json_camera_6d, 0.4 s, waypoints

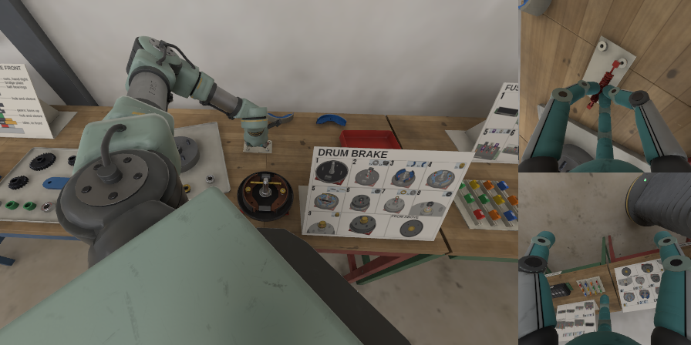R 523 246 89, 0 59 81, -67 -60 44, 142, tips 0 -82 147, 71 41 147, -71 41 147. L -8 -121 854, 3 19 98, 81 57 -13, 3, tips 0 6 146, 14 -8 146, -6 -3 147. Base. Head 48 54. Camera 676, 0 -59 -81
{"right": {"position": [0.523, 0.246, 0.089], "rotation": [-0.743, 0.542, -0.391, -0.669, -0.602, 0.436], "gripper": 0.142, "thumb": [0.000, -0.082, 0.147], "index": [0.071, 0.041, 0.147], "middle": [-0.071, 0.041, 0.147]}, "left": {"position": [-0.008, -0.121, 0.854], "rotation": [0.582, -0.802, 0.135, 0.812, 0.567, -0.134], "gripper": 0.003, "thumb": [0.000, 0.006, 0.146], "index": [0.014, -0.008, 0.146], "middle": [-0.006, -0.003, 0.147]}, "base": [0.000, 0.000, 0.000], "head": [0.836, 0.942]}

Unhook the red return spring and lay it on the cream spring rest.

{"right": {"position": [0.523, 0.247, 0.089], "rotation": [-0.743, 0.542, -0.391, -0.669, -0.602, 0.436], "gripper": 0.142, "thumb": [0.000, -0.082, 0.147], "index": [0.071, 0.041, 0.147], "middle": [-0.071, 0.041, 0.147]}, "left": {"position": [-0.008, -0.119, 0.857], "rotation": [0.578, -0.805, 0.136, 0.816, 0.563, -0.132], "gripper": 0.004, "thumb": [0.000, -0.008, 0.138], "index": [-0.005, 0.002, 0.135], "middle": [0.014, 0.008, 0.133]}, "base": [0.000, 0.000, 0.000], "head": [0.836, 0.942]}
